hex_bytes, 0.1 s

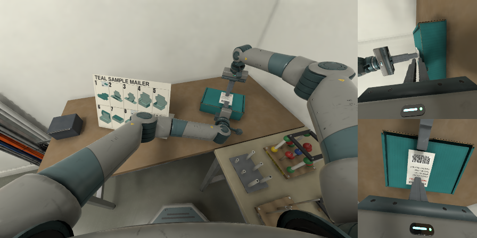R 314 538 660, 2 100 5, -94 0 35, 0. L 279 534 558, 35 16 92, -6 99 -15, 8. Base. Head -2 50. Camera 628, 0 77 64, 100 0 0

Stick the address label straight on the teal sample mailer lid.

800800800800800800FB18007EB7AA800800800ED9800800800800800
